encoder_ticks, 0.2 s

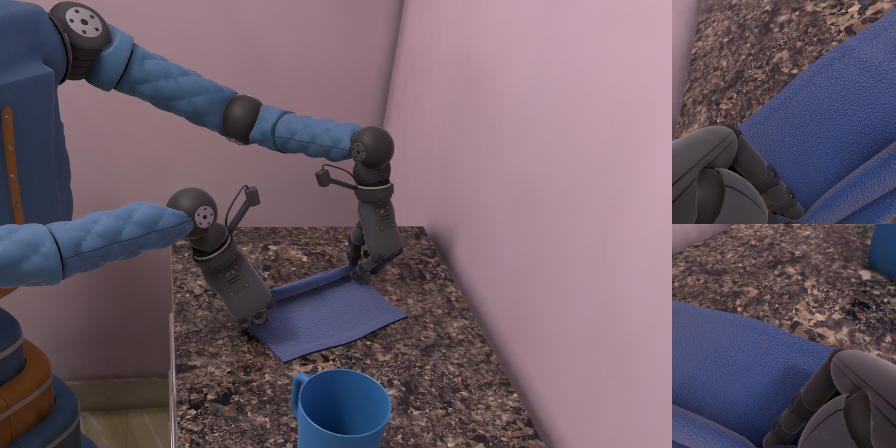R joints 78 -9 -86 67 -127 66 -68, 528 210 884, -19 59 -78, 87 -27 -41, 3, tips 17 25 124, 23 45 123, 6 44 67, -13 42 60. L joints 59 42 -35 71 57 -89 -7, 591 401 886, -34 11 -94, -89 30 35, 0, tips 15 -34 124, 24 -51 125, 6 -45 63, -14 -43 56. Torso joints 336. Camera 1075 -564 1618, -42 75 -51, 83 55 12
2941,1945,1071,2807,607,2800,1278,3,17,25,124,23,45,123,6,44,67,-13,42,60,2717,2531,1654,2860,2693,1040,1964,0,15,-34,124,24,-51,125,6,-45,63,-14,-43,56,336

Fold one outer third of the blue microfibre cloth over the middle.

2943,1945,1073,2807,609,2802,1276,8,17,21,124,24,59,126,6,44,70,-13,41,63,2720,2530,1654,2858,2693,1037,1963,0,17,-33,123,25,-56,125,6,-44,68,-14,-41,60,336
